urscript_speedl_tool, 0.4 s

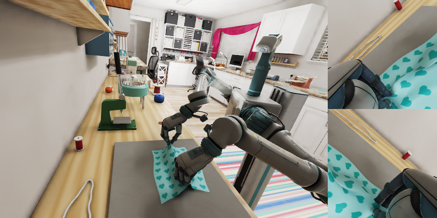R 66 368 541, 0 100 0, -97 0 -24, 1, tips 17 37 120, 25 53 120, 6 53 122, -8 29 64, -17 31 57. L 107 385 358, 1 100 -1, 97 -1 23, 0, tips 15 -39 122, 24 -51 120, 6 -51 123, -8 -28 64, -17 -31 56. Camera 431, 4 37 93, 99 -11 0

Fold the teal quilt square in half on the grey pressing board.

speedl(in_tool([0.000, 0.000, 0.000, 0.00, 0.00, 0.00]), a=5) # right
rq_move(255) # right
set_thumb([0.000, 0.000, 0.000]) # right
set_index([0.000, 0.000, 0.000]) # right
set_middle([0.000, 0.000, 0.000]) # right
set_ring([0.000, 0.000, 0.000]) # right
set_little([0.000, 0.000, 0.000]) # right
speedl(in_tool([0.002, 0.002, -0.041, 0.00, 0.00, 0.00]), a=5) # left
rq_move(255) # left
set_thumb([0.000, 0.000, 0.000]) # left
set_index([0.000, 0.000, 0.000]) # left
set_middle([0.000, 0.000, 0.000]) # left
set_ring([0.000, 0.000, 0.000]) # left
set_little([0.000, 0.000, 0.000]) # left
